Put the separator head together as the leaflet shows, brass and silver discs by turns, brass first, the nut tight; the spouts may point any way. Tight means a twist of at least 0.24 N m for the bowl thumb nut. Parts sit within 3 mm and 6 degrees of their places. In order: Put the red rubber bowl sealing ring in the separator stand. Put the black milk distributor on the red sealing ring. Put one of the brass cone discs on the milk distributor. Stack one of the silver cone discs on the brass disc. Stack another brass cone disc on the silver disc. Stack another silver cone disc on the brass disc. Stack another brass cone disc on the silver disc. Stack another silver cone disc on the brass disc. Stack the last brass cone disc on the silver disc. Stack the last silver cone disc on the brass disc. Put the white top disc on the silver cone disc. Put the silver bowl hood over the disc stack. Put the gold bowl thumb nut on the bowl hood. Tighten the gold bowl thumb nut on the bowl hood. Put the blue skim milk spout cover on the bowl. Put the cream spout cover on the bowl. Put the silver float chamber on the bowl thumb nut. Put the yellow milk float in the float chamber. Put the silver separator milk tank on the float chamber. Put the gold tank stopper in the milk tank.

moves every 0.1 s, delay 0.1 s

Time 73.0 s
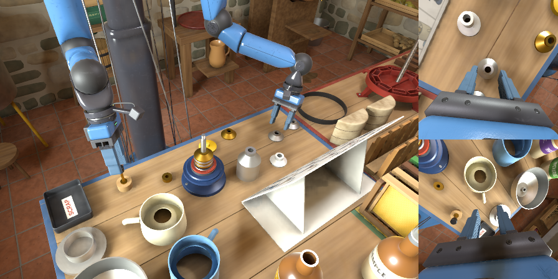C544 R441642371514594469500469405038e401606460 L565686456478594474422499563047e510604505

L501515500500500500460
L500509500500500499460
L500503500500500499460
L499501500
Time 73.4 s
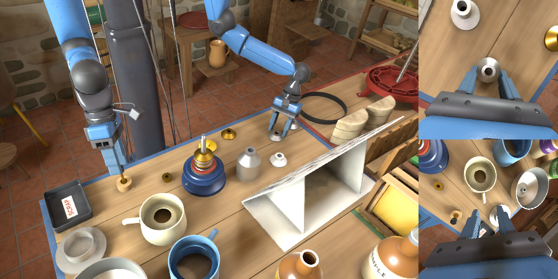C544 R441642371514594469500469405038e401606460 L565691456478594474422500563040e511604504

L499500500500500500467
hold
L500501500
hold
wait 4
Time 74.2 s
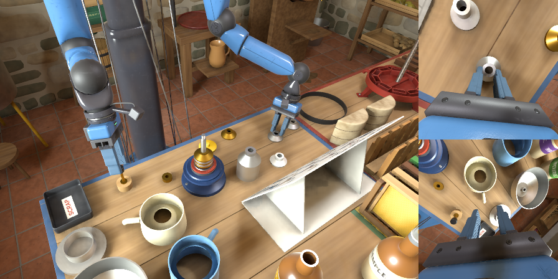C544 R441642371514594469500469405038e401606460 L565690456479594474422500563027e511604504

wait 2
L500488500
L498475499
L490468493
L480466486
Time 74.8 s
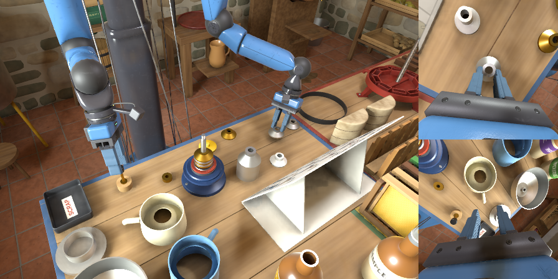C544 R441642371514594469500469405038e401606460 L563681454479594474422500562027e507605506

L471467480
L466470477
L464472475499501501500
L464472474
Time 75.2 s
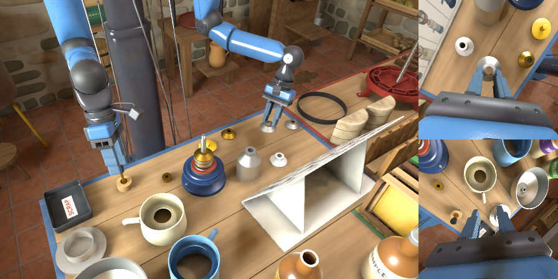C544 R441642371514594469499469405038e401606460 L547666443479594474422500563027e499606509

L464471475
L464471475
L464472475
L464472475500501501500
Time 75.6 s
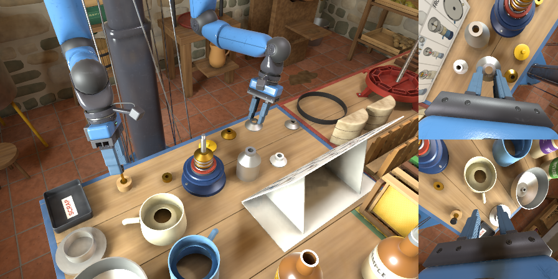C544 R441642371514594469500469405038e401606460 L534655433479594474422500563027e496606511

L464471474
L464471474
L463473474
L462476473
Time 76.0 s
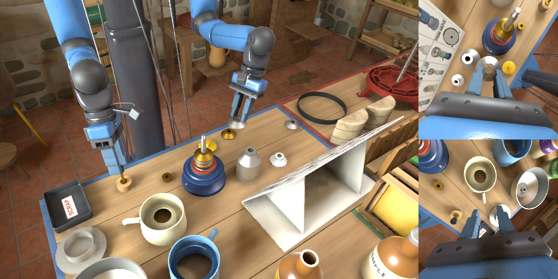C544 R441642371514594469500469405038e401606460 L516642420478594474423500564027e497606507

L460482472
L460489472
L464496474
L470500479
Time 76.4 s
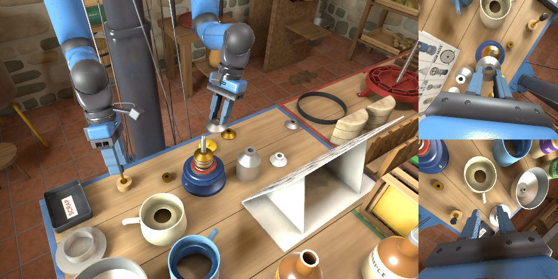C544 R441642371514594469500469405038e401606460 L499638409478594474423500564027e497605500

L480501486
L489501492
L495500497
L499500500500501500500
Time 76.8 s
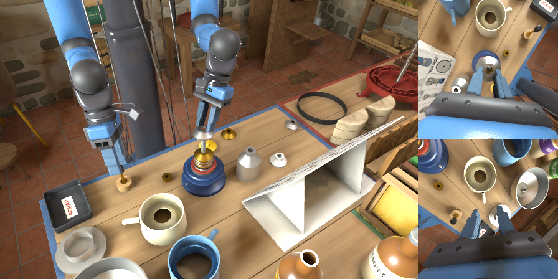C544 R441642371514594469500469405038e401606460 L495639405478594474423500564027e497605497

L500500500
hold
hold
hold
L501506502
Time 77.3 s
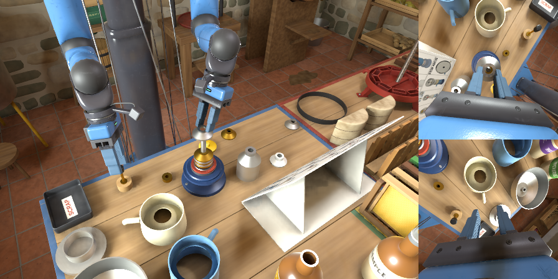C544 R441642371514594469500469405038e401606460 L495639405478594474423500564027e497605497

L502514503
L502517502
L501517501
L500519500
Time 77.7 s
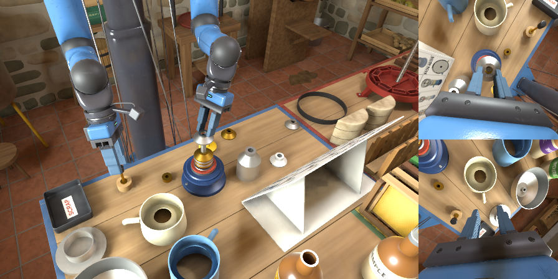C544 R441642371514594469500469405038e401606460 L496647406478594474423499564027e497605499

L500522500
L500524500
L500525500
L500520500
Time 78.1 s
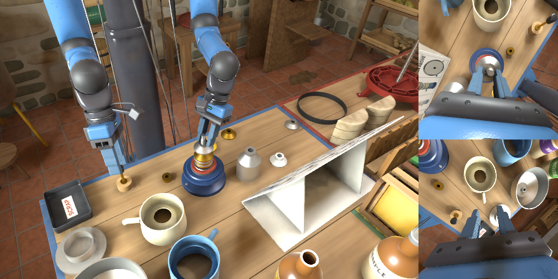C544 R441642371514594469499469405038e401606460 L496657406478594474423499564027e497605500

L500513500499500500514
L500506501500500500512
L500502501
hold
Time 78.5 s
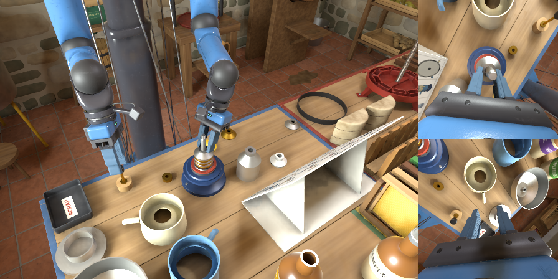C544 R441642371514594469500469405038e401606460 L496660406478594474423500564031e497605500

hold
hold
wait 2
L505491505
L511482512
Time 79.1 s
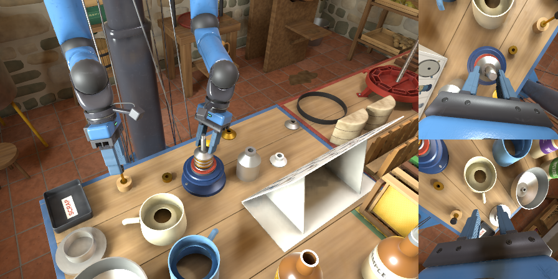C544 R441642371514594469500469405038e401606460 L496659407478594474423499564039e497605501

L518480522500499500500
L524485531500498500508
L524497537501495499500
L520510540501492498500
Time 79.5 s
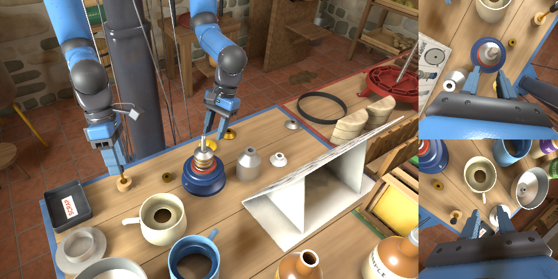C544 R441642371514594469500469405038e401606460 L504653418479594474422500562039e495606511

L517521540502489498500
L515526539503488498500
L513527539503487498500
L513527539502487498500
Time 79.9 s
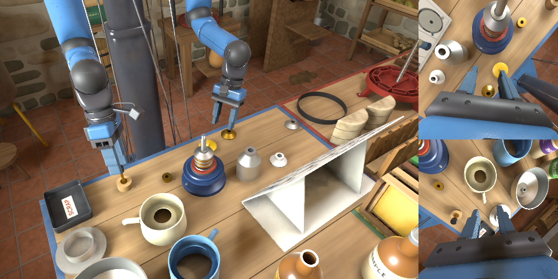C544 R441642371514594469500469405038e401606460 L512662435485595474412500548047e489605526

L513527539502488499500
L513527538503488499500
L510525531503490499500
L507522522502493499500
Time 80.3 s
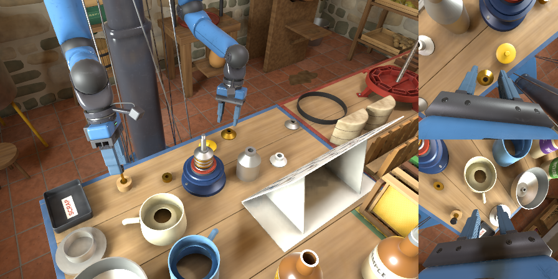C544 R441642371514594469500469405038e401606460 L517674452491596475405499531047e481602534

L505516512501496499500
L502510505
L501505502
hold
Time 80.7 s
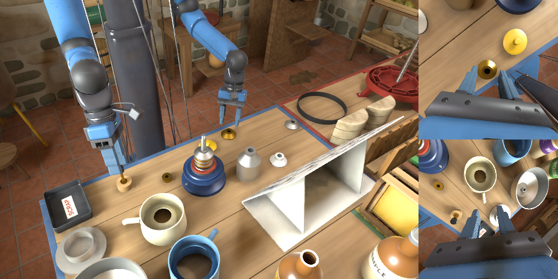C544 R441642371514594469500469405038e401606460 L519681457493597476404500526047e479602535

hold
hold
hold
L500511500
L500522500
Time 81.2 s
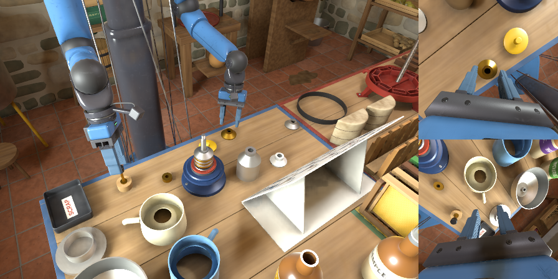C544 R441642371514594469500469405038e401606460 L519681457493597476404500526047e480602534

L500521500
L500515500500499499460
L500508500500500499460
L500503500500500500460
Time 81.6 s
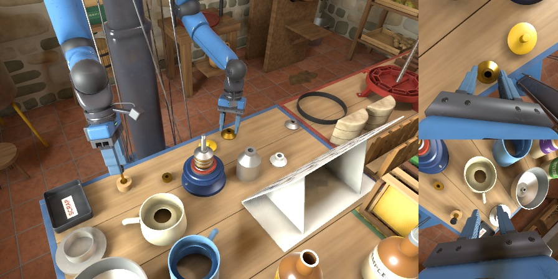C544 R441642371514594469500469405038e401606460 L519690457494597476403500526047e481603533

L500501500500500500460
L500501500500500500469
hold
hold
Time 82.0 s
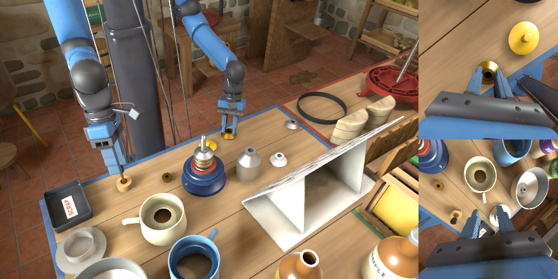C544 R441642371514594469500469405038e401606460 L519690457494597476403500526028e481603532

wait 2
L499488500
L499475499
L495464491500501500500
L491458481500502500500
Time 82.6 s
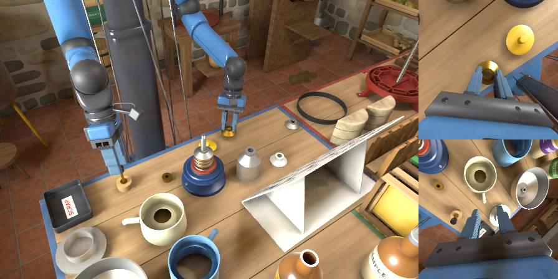C544 R441642371514594469500469405038e401606460 L518683456494597476403500526028e481602535

L487459474500503500500
L486461469500504501500
L485462467500504501500
L484462467500504501500
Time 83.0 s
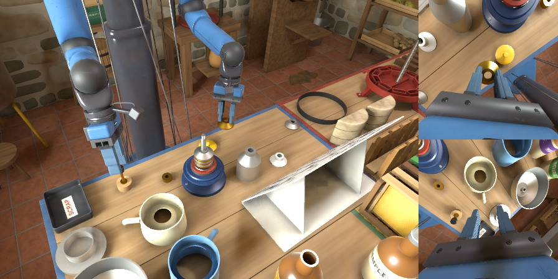C544 R441642371514594469500469405038e401606460 L513664444493597476405501531028e487604531

L484462468500504501500
L485462468500504500500
L484463467500504500500
L483466465500503501500
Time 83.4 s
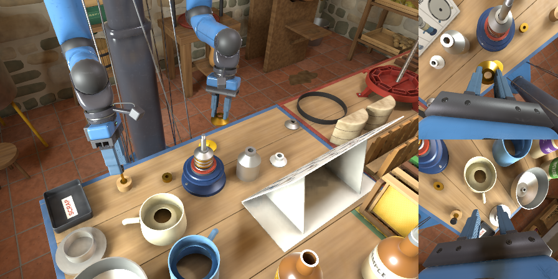C544 R441642371514594469500469405038e401606460 L506647430492597477407501536028e493606518

L481474461500503501500
L480484458500503500500
L482493461500503500500
L485499468
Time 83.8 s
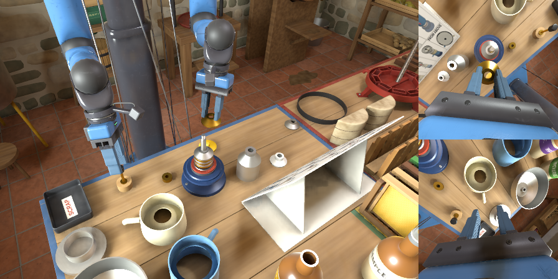C544 R441642371514594469500469405038e401606460 L498638412490597478409500541028e496605499

L489501478
L494501488499501500500
L498500496
hold
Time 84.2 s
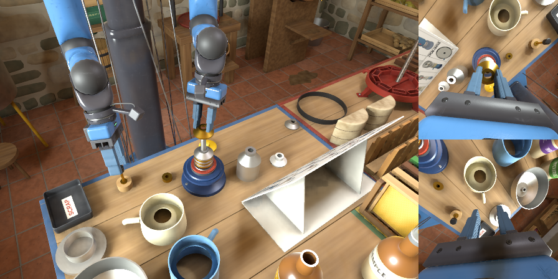C544 R441642371514594469500469405038e401606460 L494638404490597478409500542028e496604493

hold
L500500500
hold
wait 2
L500508500
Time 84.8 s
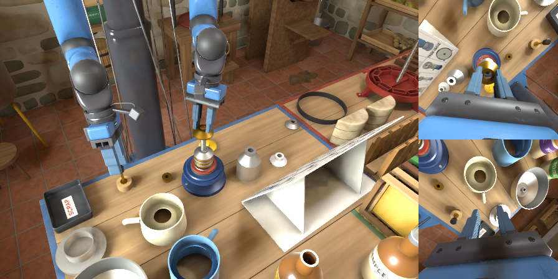C544 R441642371514594469500469405038e401606460 L494638404490597477409500542028e496604494

L501516500
L501520501
L500521501
L500524500
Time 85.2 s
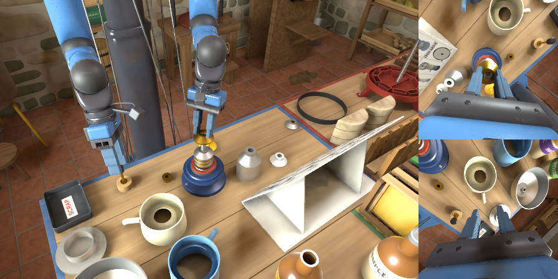C544 R441642371514594469500469405038e401606460 L494646404490597478409500542028e496604496

L500526500
L500523500
L500516500500500500515
L500509500500500500511
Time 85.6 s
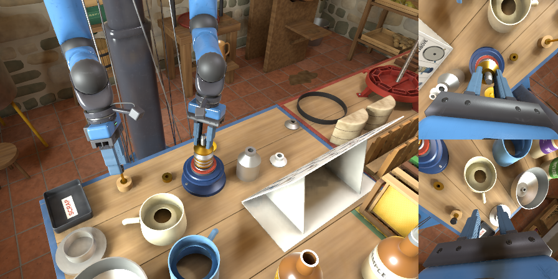C544 R441642371514594469500469405038e401606460 L494657404490597478409500542028e496605496

L500504500
hold
L500500501
hold
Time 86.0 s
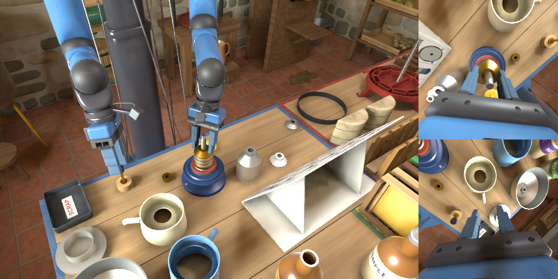C544 R441642371514594469500469405038e401606460 L494658404490597478409500542039e496605497

hold
hold
hold
L503490507
L508480516
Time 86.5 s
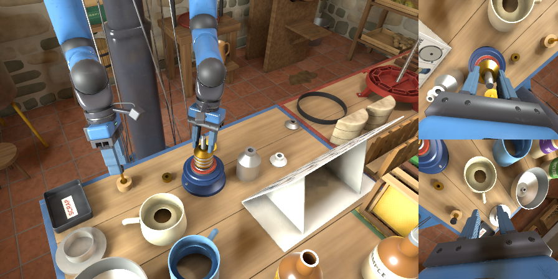C544 R441642371514594469500469405038e401606460 L495655406490597478409500542039e496605498

L515479528
L523484537500500500508
L532494537
L538505533
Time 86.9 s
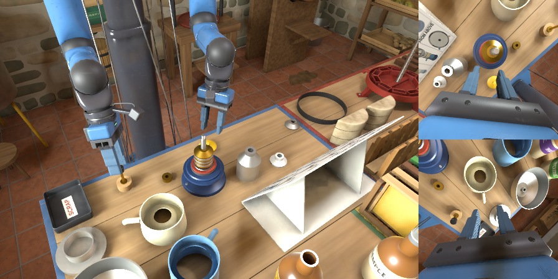C544 R441642371514594469500469405038e401606460 L504649419490597477409500542039e495606510

L541512530
L542515528
L543516526
L544516526500499500500
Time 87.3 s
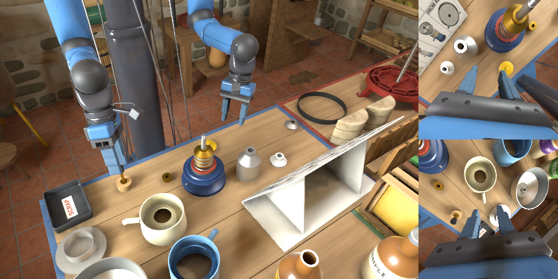C544 R441642371514594469500469405038e401606460 L523655432489597477409500542047e493606516

L543516527
L543516527
L544516527
L544516527501499499500
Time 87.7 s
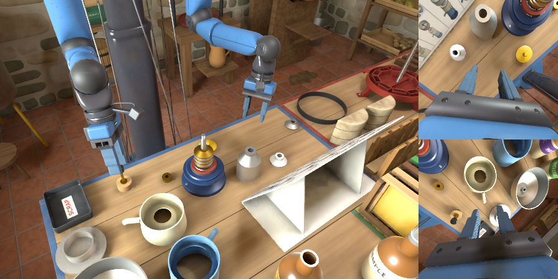C544 R441642371514594469500469405038e401606460 L544663446489597477409499541047e492606515

L544516526
L544515526
L544515527
L543516527
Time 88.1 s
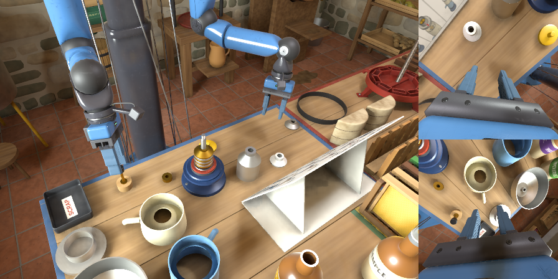C544 R441642371514594469500469405038e401606460 L563670458489597477409500541047e498606510

L544516527
L543515526
L537516523
L529516518
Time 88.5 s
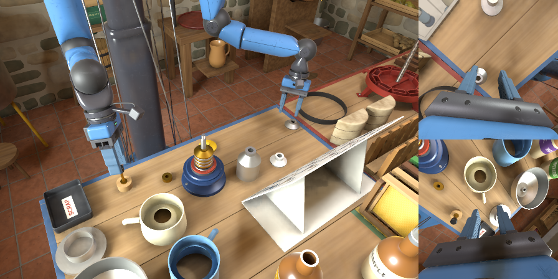C544 R441642371514594469500469405038e401606460 L578676468489597477409500541047e510604507

L517513510
L507509504
L502505502
hold
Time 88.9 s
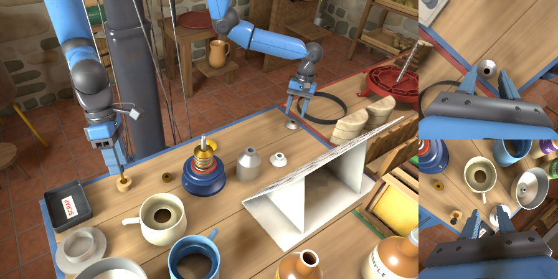C544 R441642371514594469500469405038e401606460 L583681470489597477409500541047e515603506

hold
hold
hold
L500511500500499500500
L500522500
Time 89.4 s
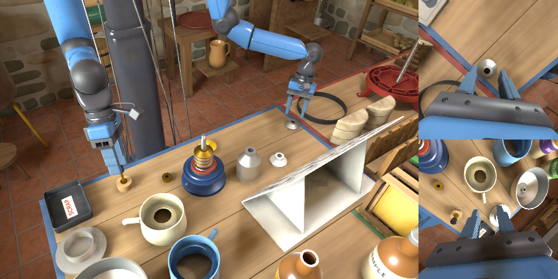C544 R441642371514594469500469405038e401606460 L583681471490597477409500541047e515603506

L501521500
L501515499500500499460
L500509500500500500460
L500504500500500500460
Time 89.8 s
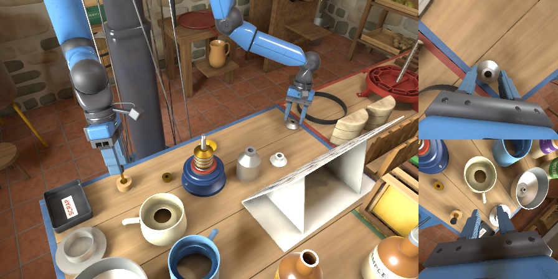C544 R441642371514594469500469405038e401606460 L583690470490597478408500540047e518603505

hold
hold
L500500500500500500467
L499501500
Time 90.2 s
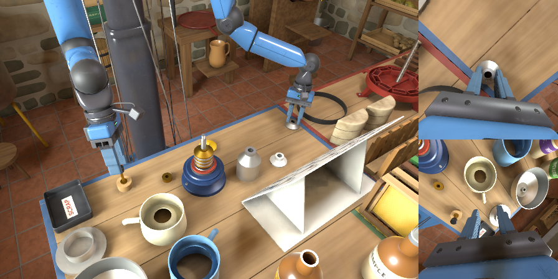C544 R441642371514594469499469405038e401606460 L583690470490597477408500540029e518602505

hold
hold
hold
L499489500
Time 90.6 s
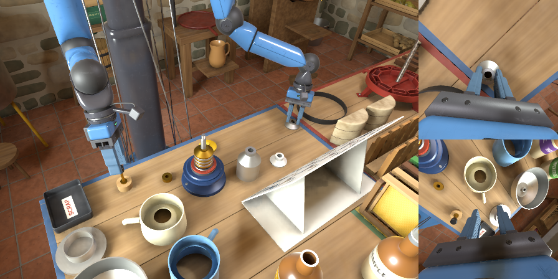C544 R441642371514594469500469405038e401606460 L583690470490597478408500540029e518603505

L498476499
L490469493
L480469486
L471473479
